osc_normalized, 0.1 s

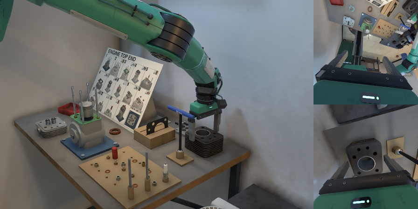R 618 -468 60, 0 0 -100, -96 28 0, 110. L 604 -61 558, -55 -7 -83, -1 -100 9, 110. Base. Camera -347 -987 610, 74 56 -38, 60 -80 -1

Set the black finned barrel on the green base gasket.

[-0.003, 0.005, -0.022, 0.000, 0.000, 0.000, -1.00, 0.000, 0.000, 0.000, 0.000, 0.000, 0.000, -1.00, 0.000, 0.000, 0.000]
